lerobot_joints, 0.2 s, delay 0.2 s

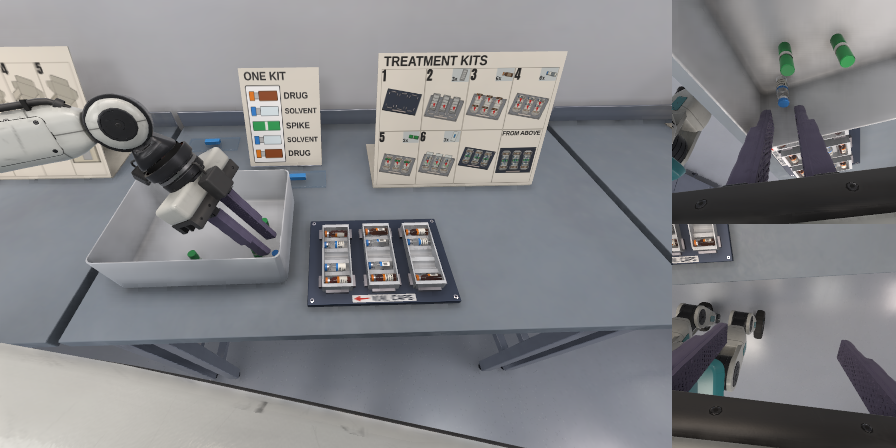R joints 147 72 -105 119 -54 115 -127, 290 -329 322, 0 0 -100, 0 -100 0, 128. L joints 88 71 -94 119 108 -63 133, 386 188 90, 1 -50 -87, 100 1 0, 25. Torso joints 385. Base. Head 10 52. Camera 144 13 487, 60 11 -79, 17 -98 0
{"right_j1.pos": 146.9, "right_j2.pos": 72.4, "right_j3.pos": -104.8, "right_j4.pos": 118.9, "right_j5.pos": -54.2, "right_j6.pos": 115.5, "right_j7.pos": -127.4, "right_grip.pos": 100, "left_j1.pos": 87.6, "left_j2.pos": 70.7, "left_j3.pos": -94.2, "left_j4.pos": 118.8, "left_j5.pos": 107.8, "left_j6.pos": -62.9, "left_j7.pos": 133.0, "left_grip.pos": 20, "t1.pos": 385.3, "forward.pos": 0.0, "left.pos": 0.0, "turn_left.pos": 0.0, "pan.pos": 10.0, "tilt.pos": 52.1}

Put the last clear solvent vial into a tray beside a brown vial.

{"right_j1.pos": 146.9, "right_j2.pos": 72.3, "right_j3.pos": -104.8, "right_j4.pos": 118.9, "right_j5.pos": -54.2, "right_j6.pos": 115.5, "right_j7.pos": -127.3, "right_grip.pos": 100, "left_j1.pos": 86.2, "left_j2.pos": 70.7, "left_j3.pos": -94.8, "left_j4.pos": 119.0, "left_j5.pos": 106.1, "left_j6.pos": -61.2, "left_j7.pos": 133.0, "left_grip.pos": 20, "t1.pos": 385.4, "forward.pos": 0.1, "left.pos": -0.1, "turn_left.pos": 0.0, "pan.pos": 10.0, "tilt.pos": 52.1}
